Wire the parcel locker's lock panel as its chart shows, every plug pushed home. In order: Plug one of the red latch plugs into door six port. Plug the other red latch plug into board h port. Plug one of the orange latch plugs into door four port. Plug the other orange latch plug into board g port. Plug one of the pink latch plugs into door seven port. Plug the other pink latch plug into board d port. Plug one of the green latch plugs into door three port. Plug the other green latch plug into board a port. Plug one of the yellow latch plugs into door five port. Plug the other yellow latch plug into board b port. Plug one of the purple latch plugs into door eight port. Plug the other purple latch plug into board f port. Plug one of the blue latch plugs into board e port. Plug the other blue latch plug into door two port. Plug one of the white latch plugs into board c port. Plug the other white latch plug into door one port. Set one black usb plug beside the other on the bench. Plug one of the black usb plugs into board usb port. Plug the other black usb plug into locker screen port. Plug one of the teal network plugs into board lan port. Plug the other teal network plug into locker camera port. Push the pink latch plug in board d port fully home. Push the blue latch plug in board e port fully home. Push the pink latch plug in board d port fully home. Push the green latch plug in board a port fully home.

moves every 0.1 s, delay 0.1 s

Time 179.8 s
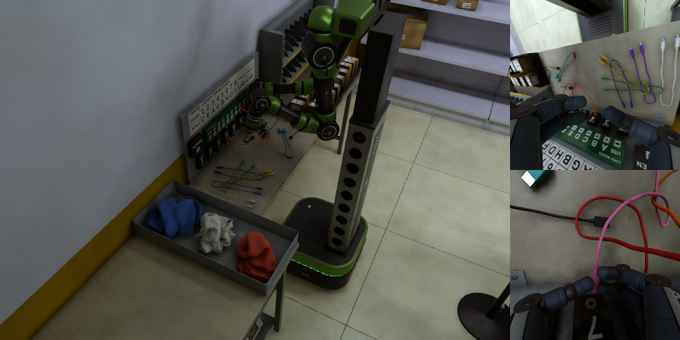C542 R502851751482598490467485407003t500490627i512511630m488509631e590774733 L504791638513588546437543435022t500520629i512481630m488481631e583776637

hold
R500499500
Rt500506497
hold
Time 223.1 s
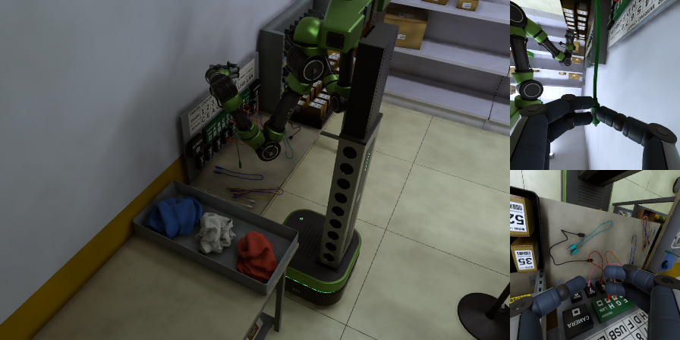C542 R567791753469588464480457412022t500480629i512519631m488519631e610776688 L476704637532517593405500532003t500510627i512490631m488491631e515770594

hold
hold
hold
hold
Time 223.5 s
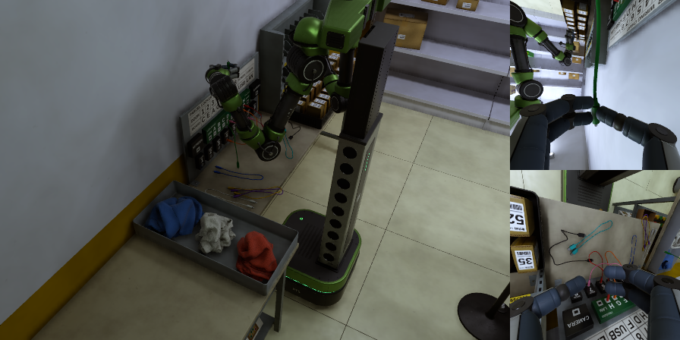C542 R567791753469588464480457412022t500480629i512519631m488519631e610776688 L476704637532517593405500532003t500510627i512490631m488491631e515770594

hold
hold
hold
hold
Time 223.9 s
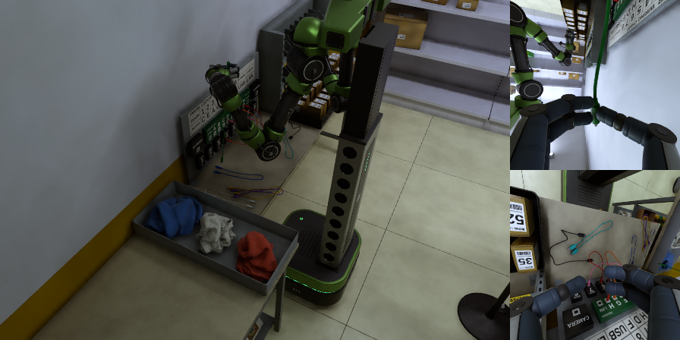C542 R567791753469588464480457412022t500480629i512519631m488519631e610776688 L476704637532517593405500532003t500510627i512490631m488491631e515770594

hold
hold
hold
hold
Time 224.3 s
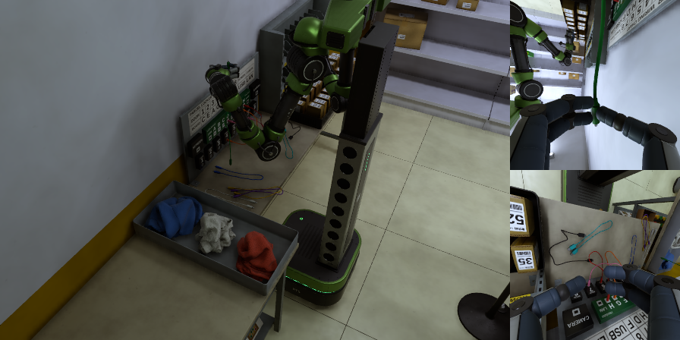C542 R567791753469588464480457412022t500480629i512519631m488519631e610776688 L476704637532517593405500532003t500510627i512490631m488491631e515770594

hold
hold
hold
hold
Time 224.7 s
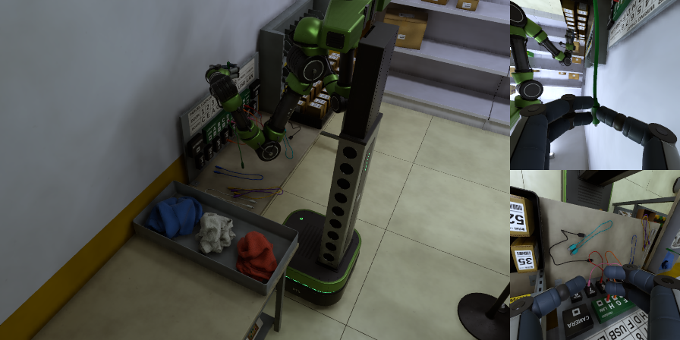C542 R567791753469588464480457412022t500480629i512519631m488519631e610776688 L476704637532517593405500532003t500510627i512490631m488491631e515770594

hold
hold
hold
L510500504
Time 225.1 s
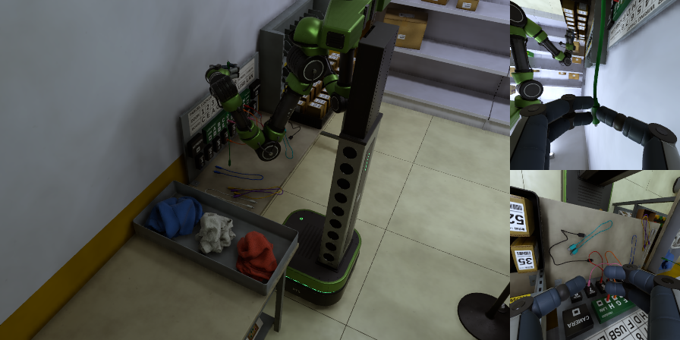C542 R567791753469588464480457412022t500480629i512519631m488519631e610776688 L477704637532517593405500532003t500510627i512490631m488491631e515770594

L519502508
L528507513502500497500
L533515517503500492500
L533530524504500482500
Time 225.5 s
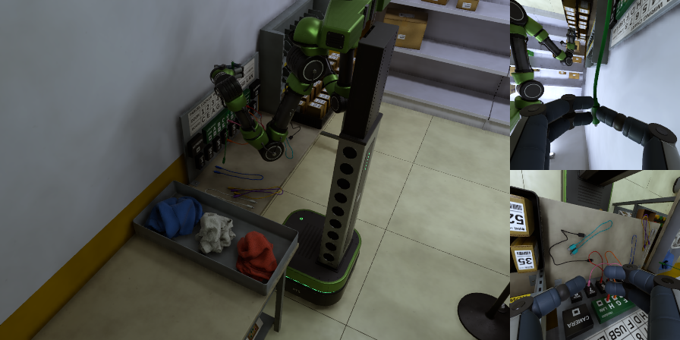C542 R567791753469588464480457412022t500480629i512519631m488519631e610776688 L483707641532515594405503532003t500510627i512490631m488491631e522773597

L531544530505501473500
L532552538502503470500
L536553544498506471500t500493497i500507496m500509496
L542548548494510475500t500492496i500508495m500509495
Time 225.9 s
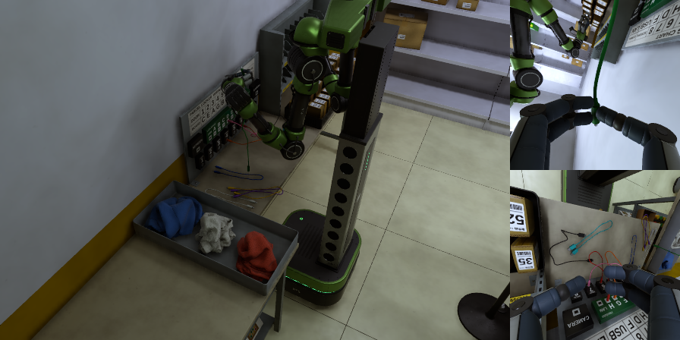C542 R567791753469588464480457412022t500480629i512519631m488519631e610776688 L494722652537501593411530535003t500510627i512490631m488491631e547778607

L546542550491514480500t500491495i500509495m500510494
L549536551488517485500m500511494
L551533552486518490500
L553532550483518494500
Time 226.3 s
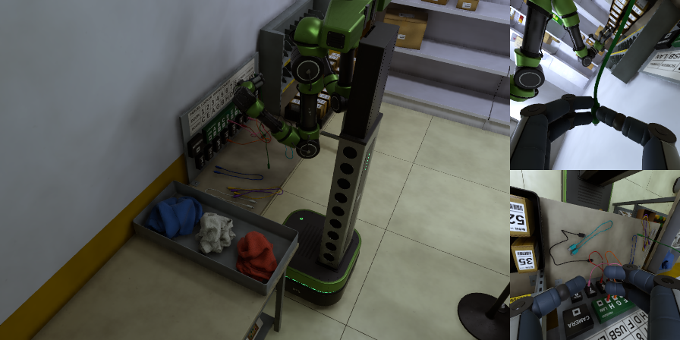C542 R567791753469588464480457412022t500480629i512519631m488519631e610776688 L509735669553501585427552545002t500510627i512490631m488491632e560777606

L554535546481516496500
L547544534477509496500
L537555520473501495500
L520564501470490494500
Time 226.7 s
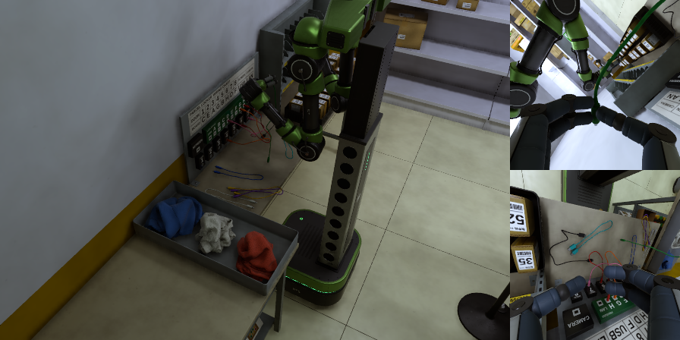C542 R567791753469588464480457412022t500480629i512519631m488519631e610776688 L526752682563519575437569536002t500510627i512490631m488491632e564777600

L504568484468482494500
L491568471468476495500
L482565465467473498500
L471557464468472504500
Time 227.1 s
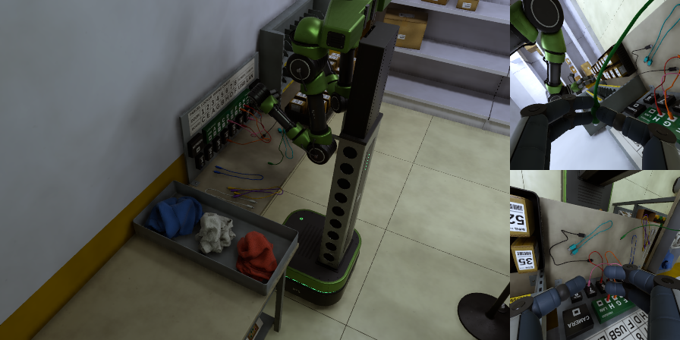C542 R567791753469588464480457412022t500480629i512519631m488519631e610776688 L523775674545544578437577492002t500510627i512490631m488491632e575773593

L461549467468473509500
L452546476470476511500
L446547485471479510500
L441548495473482509500
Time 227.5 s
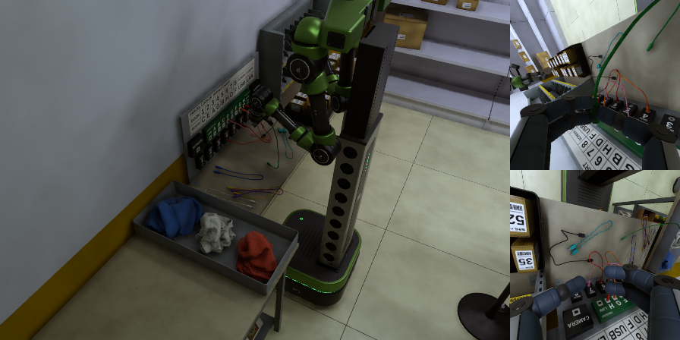C542 R567791753469588464480457412022t500480629i512519631m488519631e610776688 L510789666522569569437564456002t500510627i512490631m488491632e574773591

L437546504475484509500
L435541514477487510500
L435537524478489510500
L441536533478493509500
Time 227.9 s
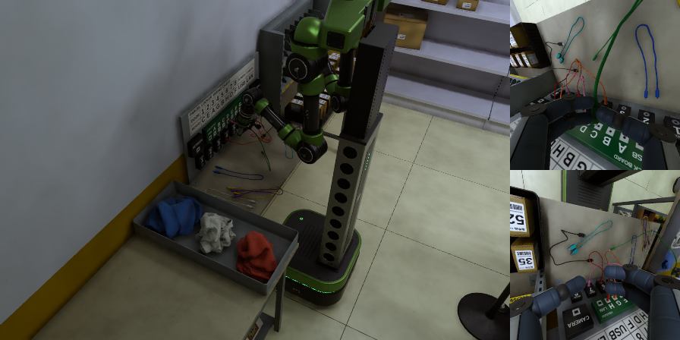C542 R567791753469588464480457412022t500480629i512519631m488519631e610776688 L486806670503588547442540429002t500510627i512490631m488491632e558777601

L450539538478496507500
L465551533477498503500
L478563524478499500500
L489572514484500499500
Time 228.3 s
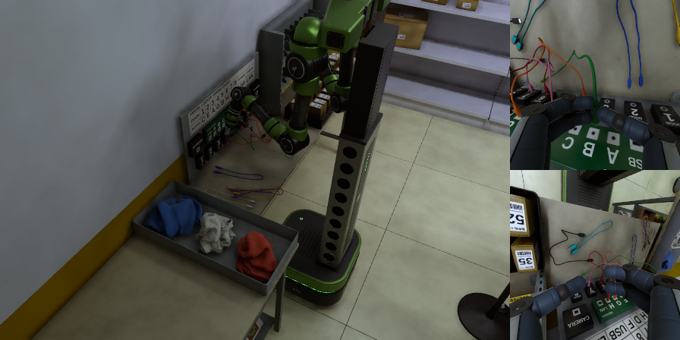C542 R567791753469588464480457412022t500480629i512519631m488519631e610776688 L475821679499597526442521421002t500510627i512490631m488491632e543777615

L493574507
L492568505
L487557506
L482540509
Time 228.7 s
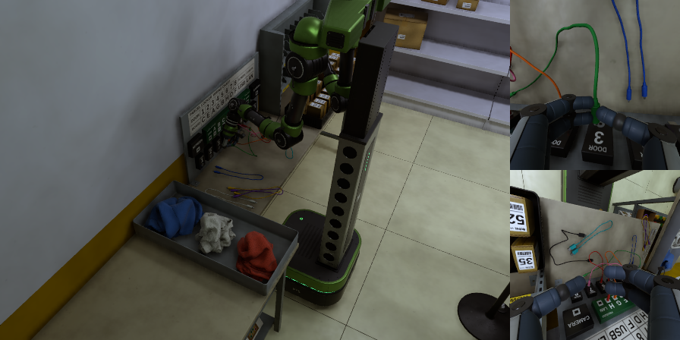C542 R567791753469588464480457412022t500480629i512519631m488519631e610776688 L471844681500598518442515420002t500510627i512490631m488491632e538776621

L479524511
L484512509
hold
Lt500492496i500508495m500510494
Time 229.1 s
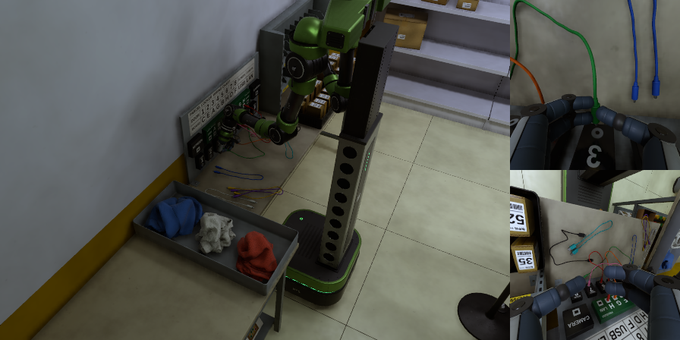C542 R567791753469588464480457412022t500480629i512519631m488519631e610776688 L466851684500598518442515420002t500510627i512490631m488491632e533775626

Lt500494497i500506496m500508495
hold
hold
hold
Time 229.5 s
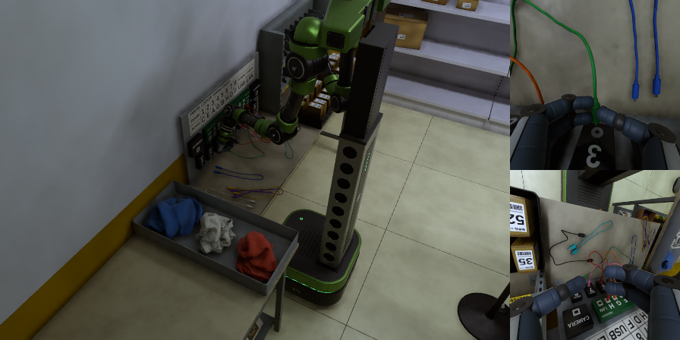C542 R567791753469588464480457412022t500480629i512519631m488519631e610776688 L466851684500598519442515420002t500510627i512490631m488491632e533775626

hold
L499499500
hold
hold
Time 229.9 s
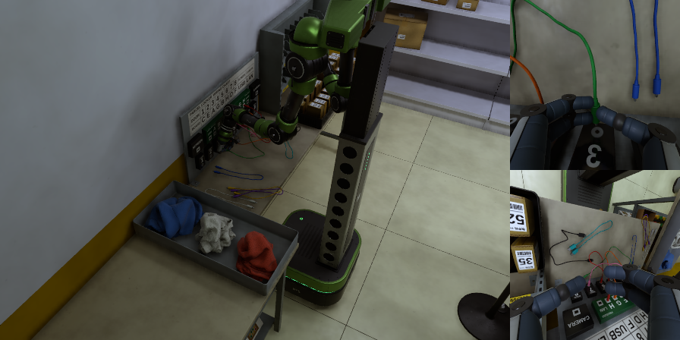C542 R567791753469588464480457412022t500480629i512519631m488519631e610776688 L465851684500598519442515420002t500510627i512490631m488491632e533775626

hold
L499499499501499501500
L497499500502498502500
L495499501
L495499502
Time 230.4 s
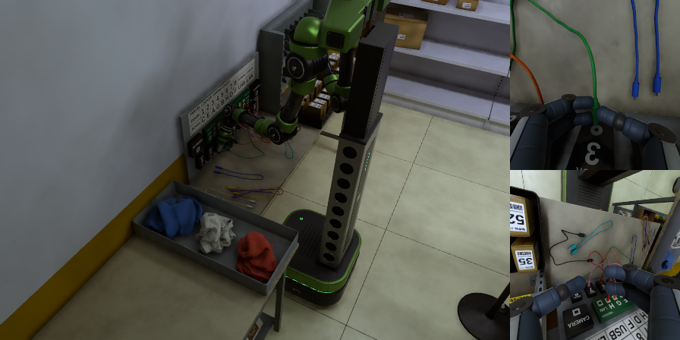C542 R567791753469588464480457412022t500480629i512519631m488519631e610776688 L464850685498598520443515419002t500510627i512490631m488491632e533775626

L495499502
L495499502
L494499502
L494500503
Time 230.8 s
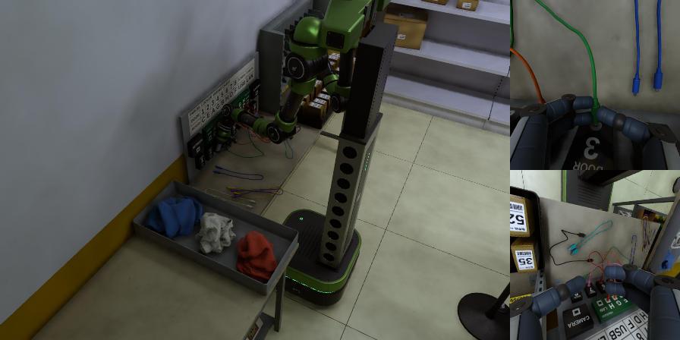C542 R567791753469588464480457412022t500480629i512519631m488519631e610776688 L462850686498598520443516419003t500510627i512490631m488491632e531774627

L493499503t500493497i500507496m500509495
L492499504t500492496i500508495m500510494
L490499505t500491495i500509495
L489499506i500509494m500511493
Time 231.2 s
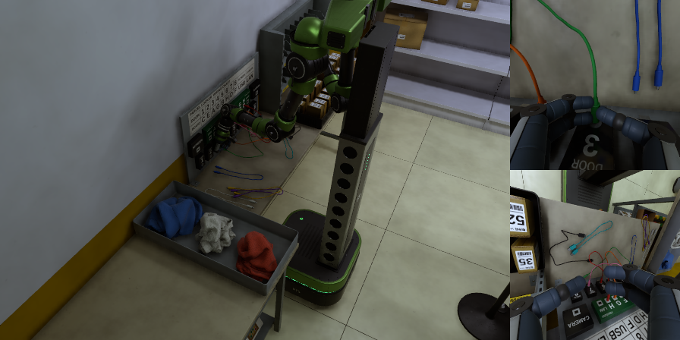C542 R567791753469588464480457412022t500480629i512519631m488519631e610776688 L461851686498598520443515419002t500510627i512490631m488491632e530773629

L490499506
L491499505
hold
L495498503
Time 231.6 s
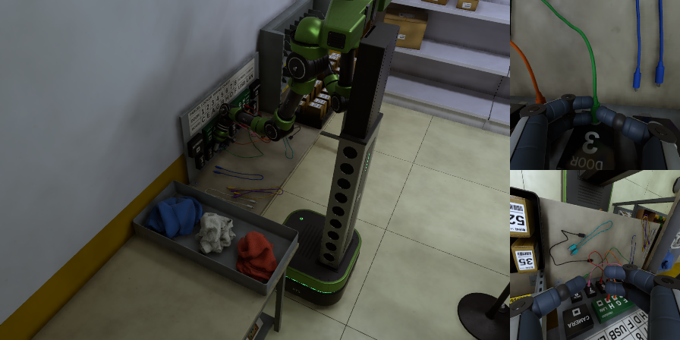C542 R567791753469588464480457412022t500480629i512519631m488519631e610776688 L460851687498598520443515419002t500510627i512490631m488490632e529773630

L499498500
L502498499
hold
L501499500
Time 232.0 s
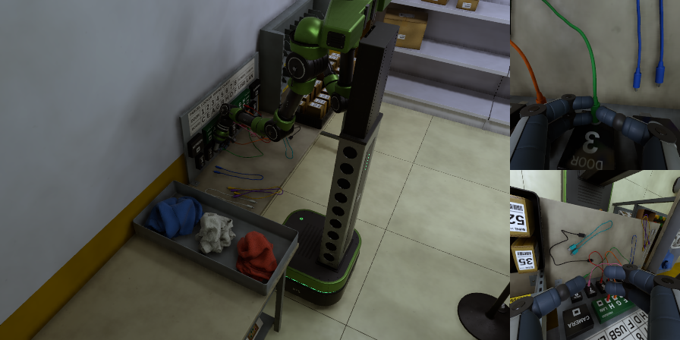C542 R567791753469588464480457412022t500480629i512519631m488519631e610776688 L460851687498598520443515419002t500510627i512490631m488491632e530773629

L500499500
hold
hold
hold
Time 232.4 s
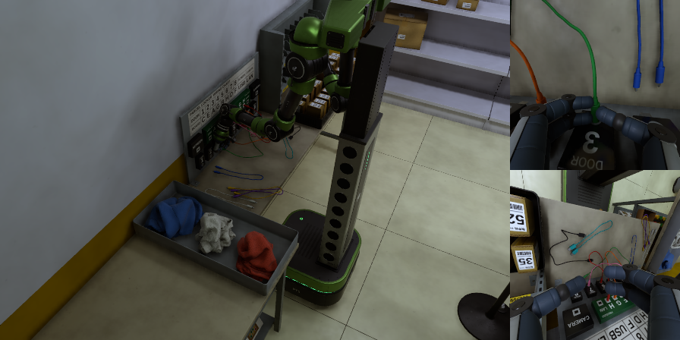C542 R567791753469588464480457412022t500480629i512519631m488519631e610776688 L460851687498598520443515419002t500510627i512490631m488491632e530773629

hold
Lt500495497i500505497m500506497
Lt500501500i500501500m500501500
Lt500502500i500498500m500498500
Lt500503500i500497500m500497500
Lt500504500i500496500m500495500
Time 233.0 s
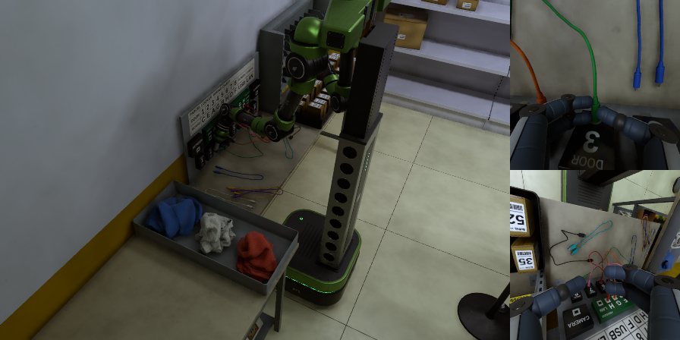C542 R567791753469588464480457412022t500480629i512519631m488519631e610776688 L460850687498598520443515419006t500512627i512488631m488489632e530773629

Lt500508501i500491500m500491500
Li500493499m500492499
Lt500505502i500495499m500495499
hold
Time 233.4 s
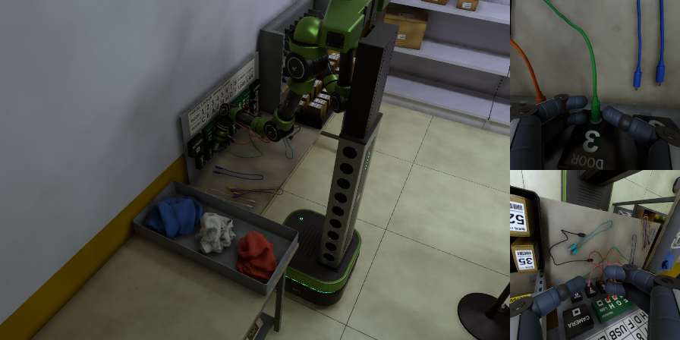C542 R567791753469588464480457412022t500480629i512519631m488519631e610776688 L460850687498598520443516419022t500520629i512481631m488481631e529773629

L501499499
L504495498
L509486495
L517476491502497501500
L526467487507492503500
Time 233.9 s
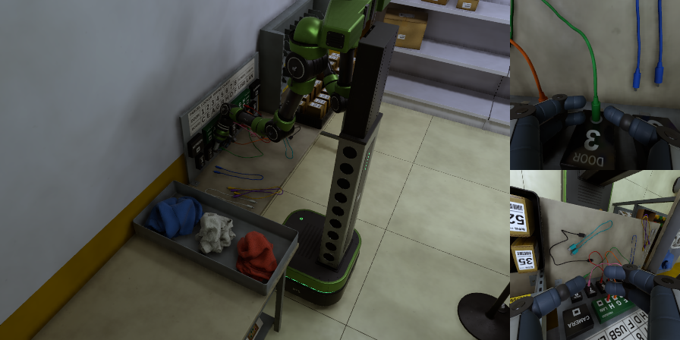C542 R567791753469588464480457412022t500480629i512519631m488519631e610776688 L462847686498598521444516419022t500520629i512481631m488481631e532774627

L540467485512484502500
L556475487516474500500
L568488491515464495500
L575501496511458490500
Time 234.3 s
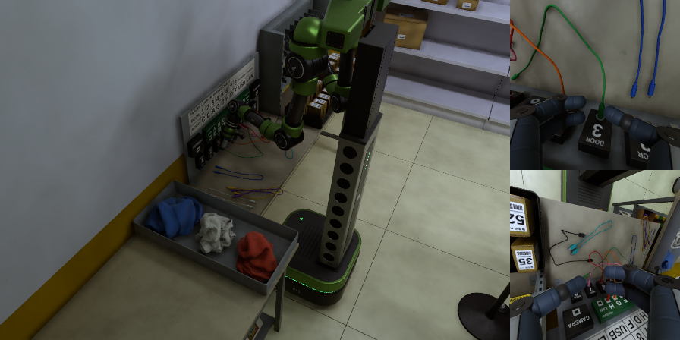C542 R567791753469588464480457412022t500480629i512519631m488519631e610776688 L478838682490594533465528411022t500520629i512480631m488481631e545778613

L574516501503456487500
L568531505494458485500
L556542506486464485500
L540548507483472487500
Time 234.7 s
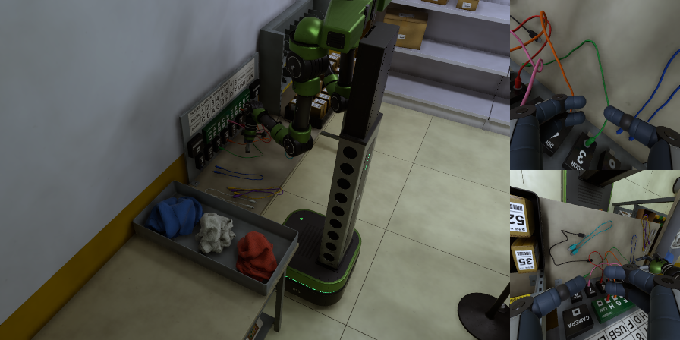C542 R567791753469588464480457412022t500480629i512519631m488519631e610776688 L498844683488595529509530405022t500520629i512480631m488481631e548778612

L526545506482480490500
L515536505483488492500
L509523503486494493500
hold
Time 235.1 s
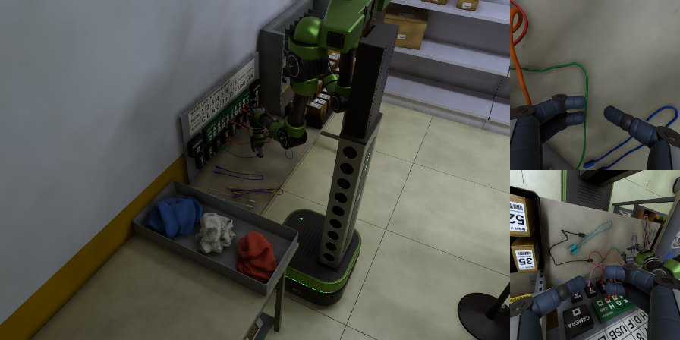C542 R567791753469588464480457412022t500480629i512519631m488519631e610776688 L507859685494600508532509406022t500520629i512480631m488481631e541776625

hold
hold
hold
hold
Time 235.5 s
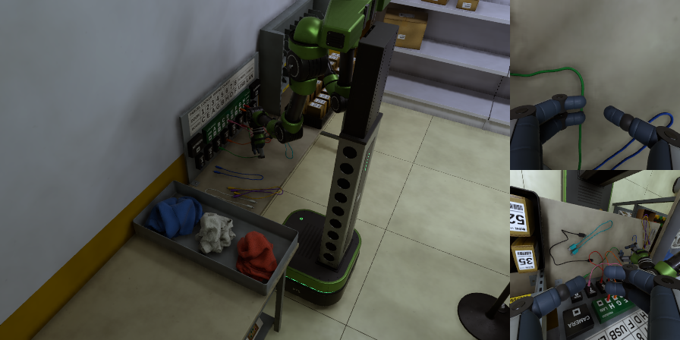C542 R567791753469588464480457412022t500480629i512519631m488519631e610776688 L508860685497600503533504406022t500520629i512480631m488481631e540775627

L498504505
L495510511500501500500
L495515513
L496518511
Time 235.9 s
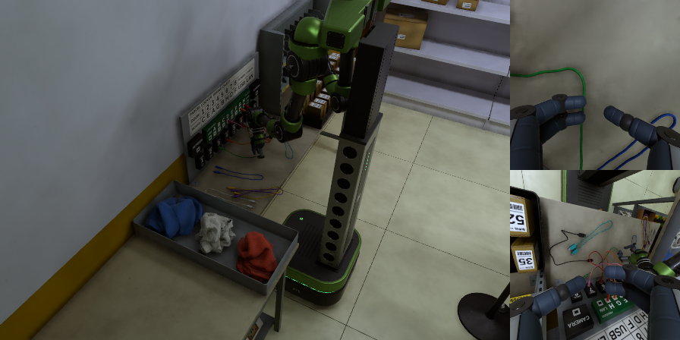C542 R567791753469588464480457412022t500480629i512519631m488519631e610776688 L507862687497600503533503406022t500520629i512480631m488481631e538774632

L498517506
L501514501t500496500i500504500m500505500
L508509494500497500500t500495500i500505500
L516505487501494500500t500495500i500505500m500505500
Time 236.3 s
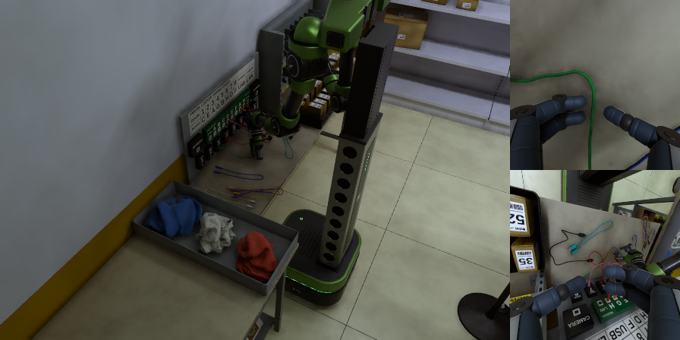C542 R567791753469588464480457412022t500480629i512519631m488519631e610776688 L506868689497600502533503406019t500518629i512482631m488483631e536773635

L524502481501490500500t500499499i500501499m500501499
L529501477500488500500t500495497i500504498m500504498
L531500476500487500500t500499499i500501499m500502499
L533500475500487500500t500496498i500503499m500504499
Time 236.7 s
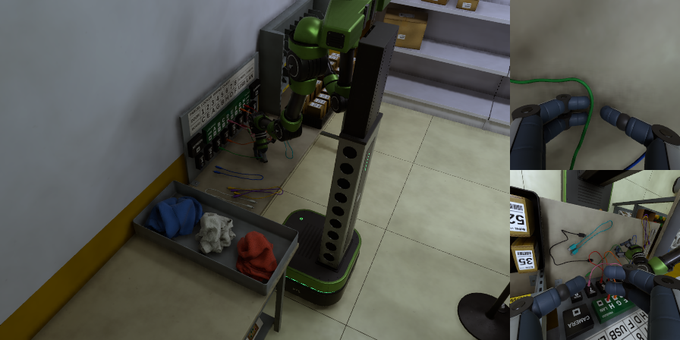C542 R567791753469588464480457412022t500480629i512519631m488519631e610776688 L514869684497600502543504410010t500514628i512486630m488487630e541776626

L533500474500487500500t500495497i500504498m500504498
L534500473500487500500t500495498i500504499
L534500473500487500500t500503503i500500502m500498502
L534500474500487499500
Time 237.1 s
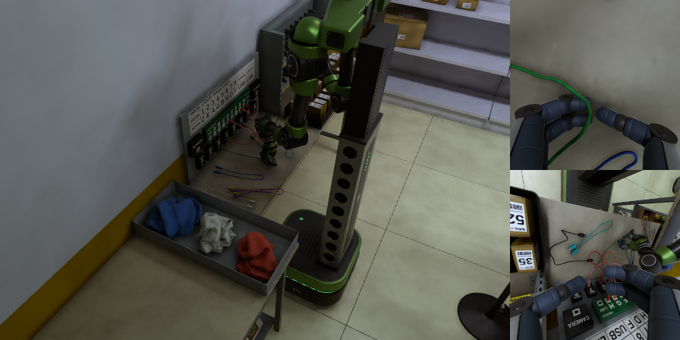C542 R567791753469588464480457412022t500480629i512519631m488519631e610776688 L526869674496600502557504418003t500509626i512489629m488490628e547778614

L533500474501487499500
L532500475501487499500i500499501
L528499478500489500500i500499500m500499500
L522499483500491500500
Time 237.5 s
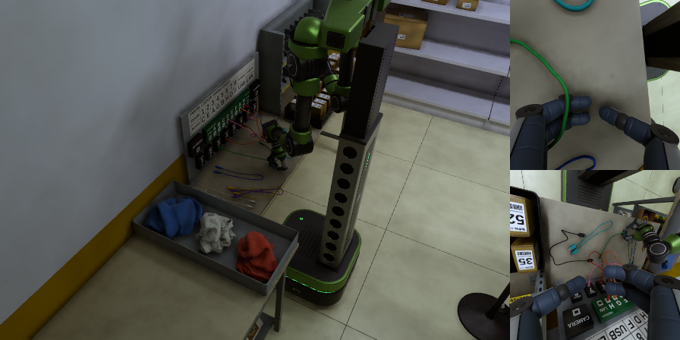C542 R567791753469588464480457412022t500480629i512519631m488519631e610776688 L535869667496600502568504426010t500514630i512487631m488487631e551778604

L514500489
L507500494
Lm500501499
Li500501500
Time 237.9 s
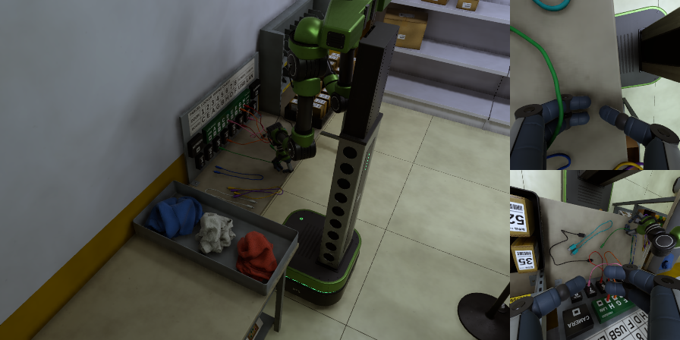C542 R567791753469588464480457412022t500480629i512519631m488519631e610776688 L539869664496600501572504431011t500514630i512486631m488486631e552778600

hold
hold
L497499492500494500500m500501500
L493498484500488500500
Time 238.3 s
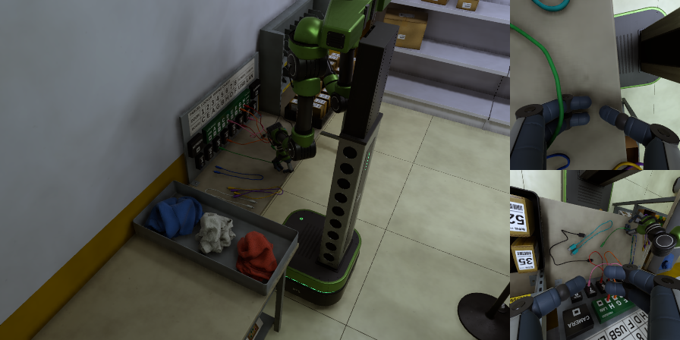C542 R567791753469588464480457412022t500480629i512519631m488519631e610776688 L539869664496600501573503432010t500514630i512487631m488487630e552778600

L490497476500482500500
L488496472500479500500
L487496469500478500500
L486496469500478501500
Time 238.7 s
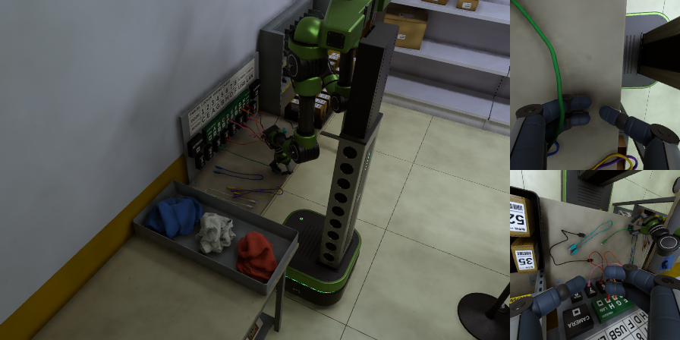C542 R567791753469588464480457412022t500480629i512519631m488519631e610776688 L536868657497600500584503446010t500514630i512487631m488487630e557777593

L488497473500481501500
L491498479500484501500
L495499487
L497499493
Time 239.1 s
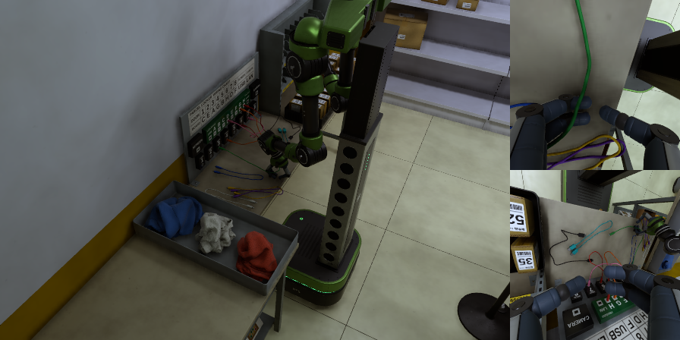C542 R567791753469588464480457412022t500480629i512519631m488519631e610776688 L532867648496600500594503465010t500514630i512487631m488487630e563775590

hold
L500500499500499500500m500500501
hold
hold
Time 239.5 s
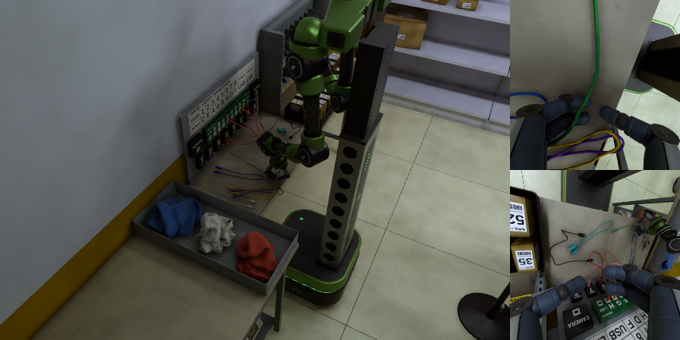C542 R567791753469588464480457412022t500480629i512519631m488519631e610776688 L531867647496600500595503468010t500514630i512487631m488487631e563775590

Lt500508500i500492500m500491500
Lt500517500i500483500m500480499
Lt500522505i500478505m500471504
Lm500476504
